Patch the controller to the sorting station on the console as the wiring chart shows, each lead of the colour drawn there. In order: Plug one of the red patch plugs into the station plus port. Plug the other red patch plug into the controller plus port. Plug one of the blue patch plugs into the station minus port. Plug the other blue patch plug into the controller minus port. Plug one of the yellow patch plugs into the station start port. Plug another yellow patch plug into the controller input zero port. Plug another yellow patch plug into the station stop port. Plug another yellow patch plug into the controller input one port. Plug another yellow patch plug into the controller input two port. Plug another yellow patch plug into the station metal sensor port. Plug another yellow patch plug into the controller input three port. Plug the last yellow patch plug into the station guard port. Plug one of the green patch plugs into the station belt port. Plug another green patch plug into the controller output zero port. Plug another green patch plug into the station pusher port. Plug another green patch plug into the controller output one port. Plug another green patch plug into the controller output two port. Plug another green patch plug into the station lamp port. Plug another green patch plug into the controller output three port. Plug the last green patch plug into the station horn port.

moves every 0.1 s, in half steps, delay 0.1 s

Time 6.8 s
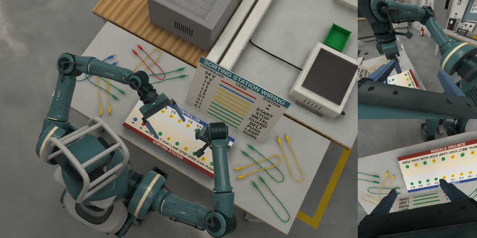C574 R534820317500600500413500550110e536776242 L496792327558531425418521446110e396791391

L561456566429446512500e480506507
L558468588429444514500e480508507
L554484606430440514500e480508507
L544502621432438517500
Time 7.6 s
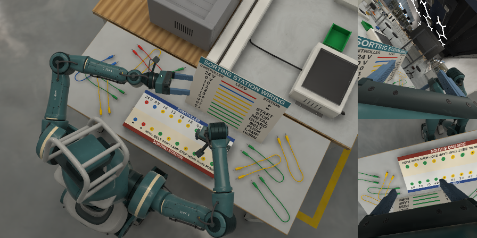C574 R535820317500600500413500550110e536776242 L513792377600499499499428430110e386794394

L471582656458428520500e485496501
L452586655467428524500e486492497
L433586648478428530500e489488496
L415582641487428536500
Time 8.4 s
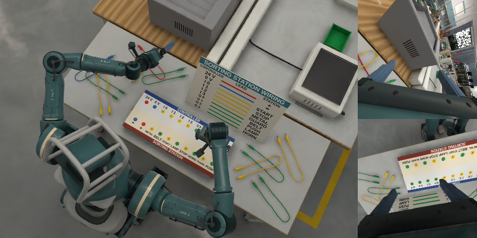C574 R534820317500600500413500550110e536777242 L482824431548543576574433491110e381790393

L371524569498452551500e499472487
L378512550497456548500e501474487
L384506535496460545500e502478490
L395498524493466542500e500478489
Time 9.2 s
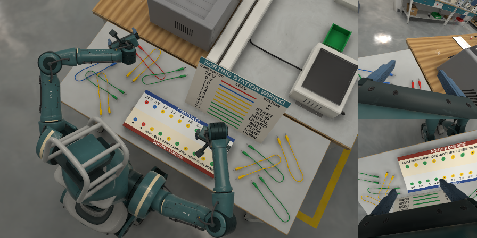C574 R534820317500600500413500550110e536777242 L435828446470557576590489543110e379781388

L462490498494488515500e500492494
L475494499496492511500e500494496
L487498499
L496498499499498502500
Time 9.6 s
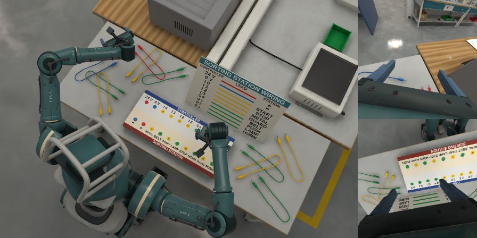C574 R534820317500600500413500550110e536777242 L427827446458557571586501551110e380779387

hold
hold
hold
L506510502498498499460
L511522504498496499460
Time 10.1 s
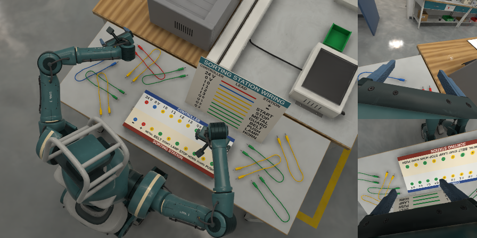C574 R534820317500600500413500550110e536777242 L427827446458557570586501551110e380779387

L519540505498494499460
L526556505497490497460
L534572506497488497460
L540580509497486497460
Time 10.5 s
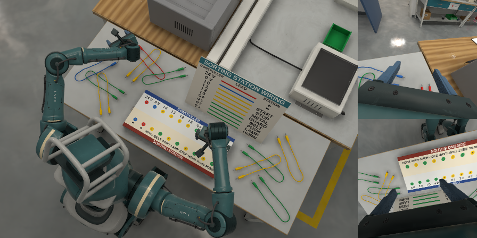C574 R534820317500600500413500550110e536777242 L431835447455559567583501555079e386784389

L542582507495486496461e567554504
L540580507495486496500e566554500
L534572506497488497500
L529564507497490497500
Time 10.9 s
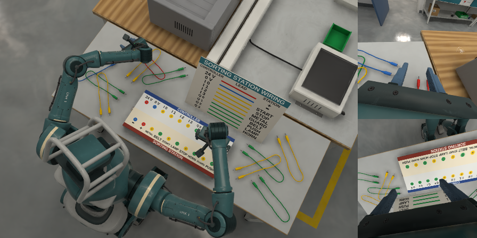C574 R535820317500600500413500550110e536777242 L440852449449562560577501564043e400796391

L521546506497492497500
L514528503
L506512500500498500500
L502504501
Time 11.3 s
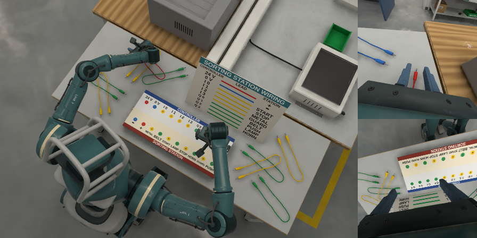C574 R535820317500600500413500550110e536777242 L445863450447564555572501569031e408805390

hold
hold
L500510500
L502520501
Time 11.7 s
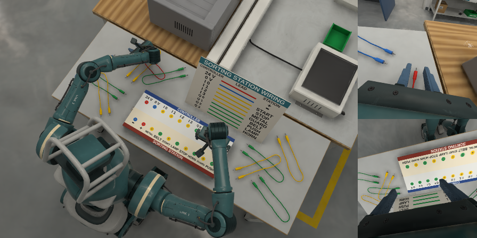C574 R534820317500600500413500550110e536777242 L445863450446564555572501569031e409806390

L504534501500502500500
L504542501e502534505
L503542499
L502536501
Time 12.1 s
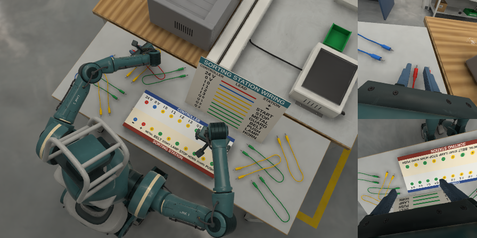C574 R534820317500600500413500550110e536776242 L446870450447564556573501569031e410811391

L502524501
L500514500
hold
L500504500
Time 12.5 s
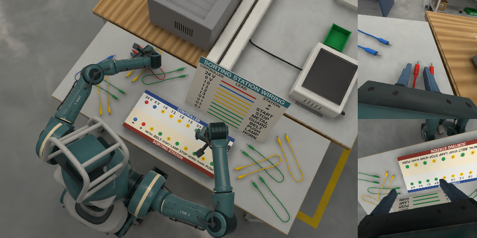C574 R534820317500600500413500550110e536776242 L446875450447564556573501569031e410814391

hold
hold
L500502500500500500468
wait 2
L500502500
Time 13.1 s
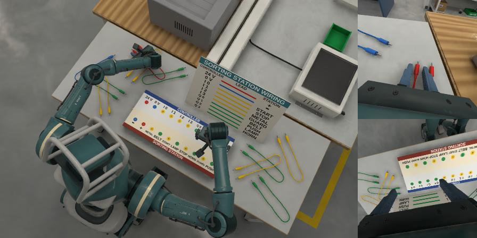C574 R534820317500600500413500550110e536776242 L446875450447563556573501569016e411815391

hold
hold
hold
hold
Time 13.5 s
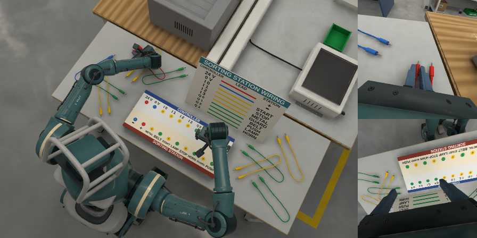C574 R534820317500600500413500550110e536776242 L446875450447563556573501569010e411815391

hold
L498496499
L498490499
L500476500498500499500
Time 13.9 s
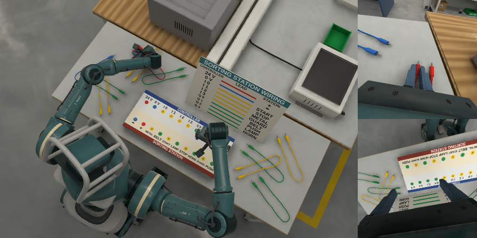C574 R535820317500600500413500550110e536776242 L446875450447564556573501569010e410814391

L501466496
L503460493495498496500
L505456487492496493500
L508454479489494489500
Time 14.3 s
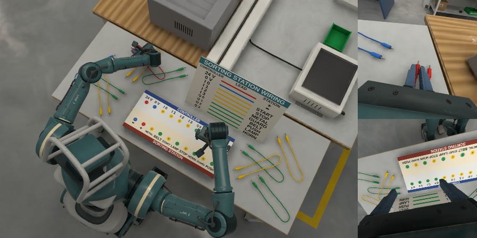C574 R535820317500600500413500550110e536776242 L446869449447566554572501569010e409810391

L509454476488492487500
L507454475486492486500
L508454473486492486500
L510454474486490486500e491470495
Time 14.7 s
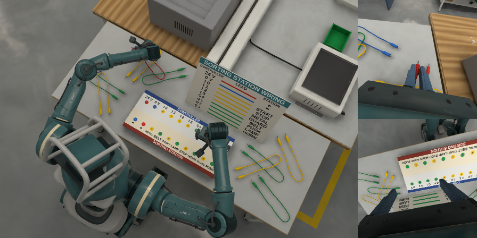C574 R535820317500600500413500550110e536776242 L448858444452575546569501572010e406804391

L512454475485490484500e494472493
L512454473485490484500
L510454474487492484500
L510452474487492484500
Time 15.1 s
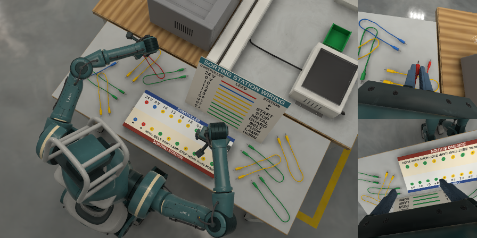C574 R535820317500600500413500550110e536777242 L451847438459585533563501577010e403797390

L508452473487492484500
L507458475489492485500
L509464478490492488500
L506476483492494493500
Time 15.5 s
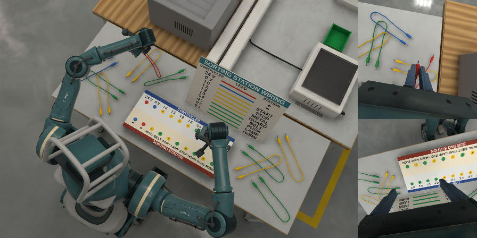C574 R535820317500600500413500550110e536777242 L452838433467591524559500581010e401794390

L505484491496498494500
L503492497
L501496498498500499500
hold
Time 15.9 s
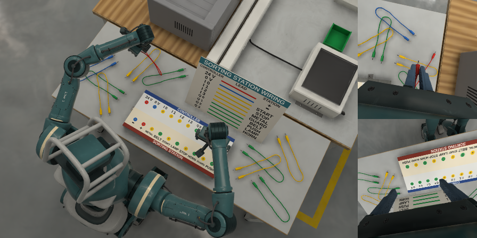C574 R534820317500600500413500550110e536777242 L454834431471594519557501582010e401793390

hold
hold
hold
R500494500 L500496500e499490497
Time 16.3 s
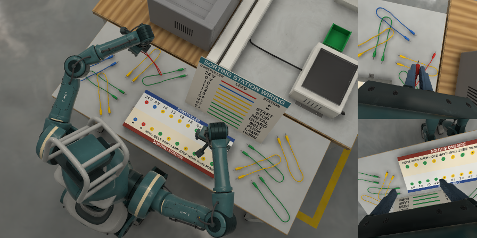C574 R534820317500600500413500550110e536777242 L454834431471594519557501582010e401793390

R500486500e500486500 L500486500e499480497
R500474500e500474500 L500474500e500472500
R500466500e500464500 L500466500e499466502
R500458500e500458500 L500458500e500458500
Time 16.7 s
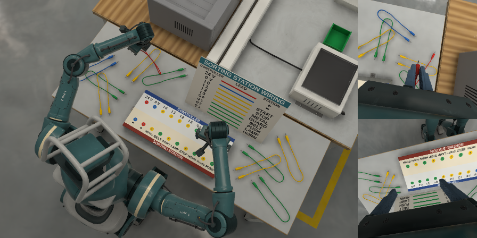C574 R535815317500600500413500550110e536771242 L454829431471594519557501582010e401787389

R500450500e497454501 L500450500e501454498
R500446500e497454501 L500448500e501454498
R500454500e500456500 L500454500e500456500
R500456500e500456500 L500454500e500456500
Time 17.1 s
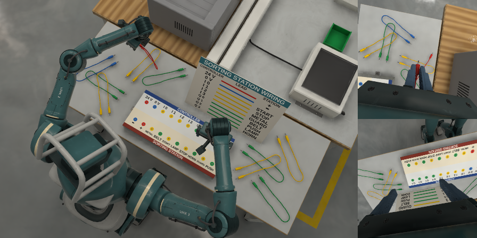C574 R534805317500600500413500550110e535764242 L454819431471594519557501582010e401780389

R500456500e500456500 L500456500e500456500
R500456500e500456500 L500456500e500456500
R500458500e500456500 L500456500e500456500
R500458500e500456500 L500456500e500456500
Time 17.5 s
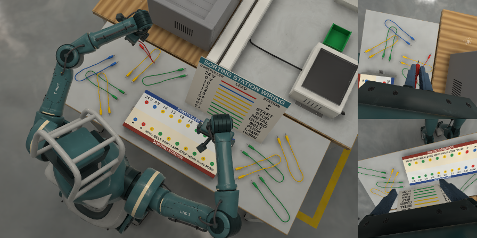C574 R534795317500600500413500550110e535754242 L454809431471594519557501582010e402770389

R500456500e500456500 L500456500e500456500
R500456500e500456500 L500456500e500456500
R500456500e500458500 L500458500e500456500
R500458500e500458500 L500458500e500458500
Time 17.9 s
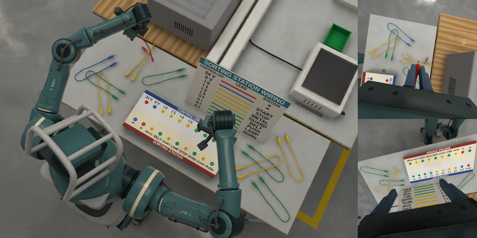C574 R534784317500600500413500550110e535742242 L454799431471594519557501582010e402758389

R500460500e500458500 L500460500e500460500
R500458500e500458500 L500458500e500458500
R500458500e500458500 L500458500e500458500
R500458500e500458500 L500458500e500458500
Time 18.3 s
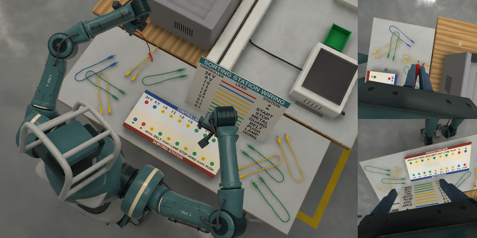C574 R534776317500600500413500550110e535735242 L454791431471594519557501582010e402751389

R500460500e500460500 L500460500e499460502
R500460500e500460500 L500462500e497460501
R500466500e503462499 L500466500e497460501
R500474500e503466499 L500474500e497466503
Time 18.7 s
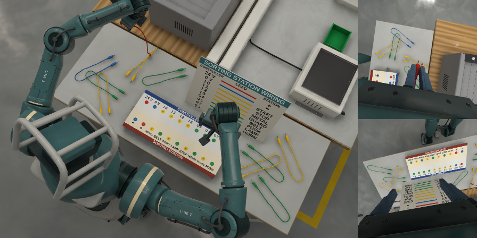C574 R534767317500600500413500550110e535724242 L454781431471594519557501582010e401740389

R500486500e503480499 L500484500e497480501
hold
hold
hold
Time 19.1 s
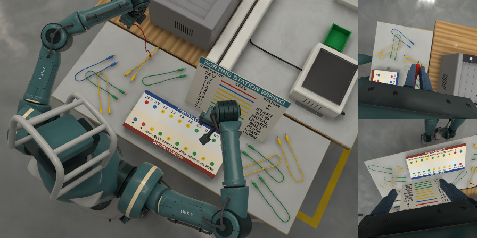C574 R534765317500600500413500550110e536722242 L454779431471594519557501582010e401737389

hold
hold
hold
hold
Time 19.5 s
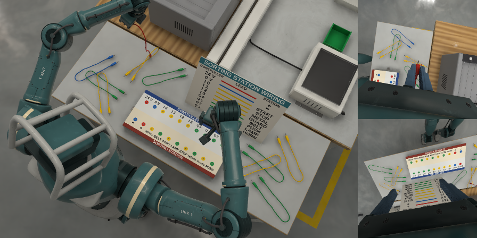C574 R534765317500600500413500550110e536722242 L454779431471594519557501582010e401737389

L501498498
L504494495499498497500
L505490491
L508488490498496495500
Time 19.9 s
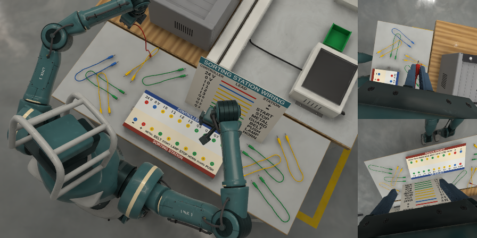C574 R534765317500600500413500550110e536722242 L454778430472594518556501583010e401737389

L509486486496496494500
L511482483496494494500
L516478476495494492500
L519474473493492489500
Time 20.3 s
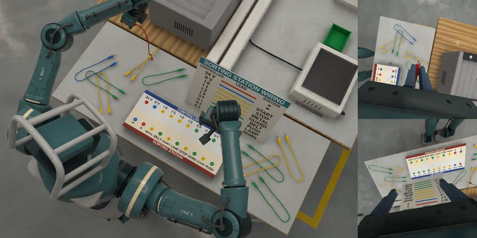C574 R534765317500600500413500550110e536722242 L457774426476596514553501585010e402736388

L518472470493492489500
L514474469494490487500
L511474466493490485500
L510474463491488484500
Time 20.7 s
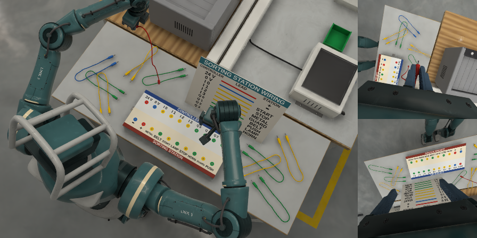C574 R535765317500600500413500550110e536722242 L460769420484598509548500588010e401734388

L510472461489488483500
L510474461490488481500
L506476462491488479500e464488505
L502478462491488479500
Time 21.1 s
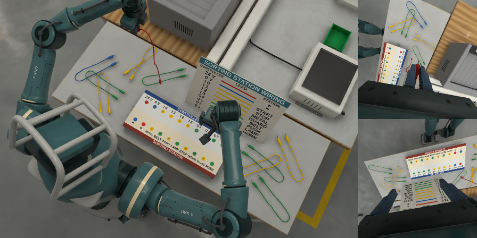C574 R535765317500600500413500550110e536722242 L462764412497600502540500592010e396732389

L495480462491488479500
L493484463491488479500
L487488465491488479500
L483490466493488480500
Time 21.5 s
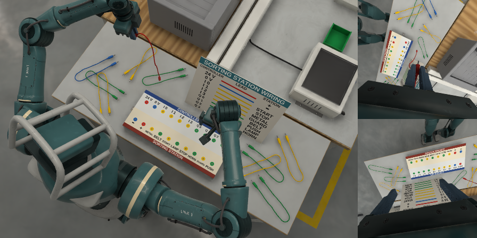C574 R534765317500600500413500550110e536722242 L461760404513599496531500595010e386731391

L483492466493488480500
L483492466493488478500
L483490466493488478500
L483488466495488479500e445506498
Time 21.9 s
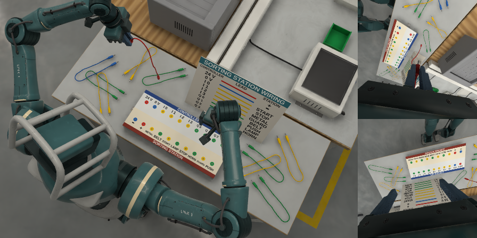C574 R534765317499600500413500550110e536722242 L458758396529596494522500598010e374734392

L483490466495490479500e446504497
L483490466495490479500
L482490468497490480500
L481492471496490481500
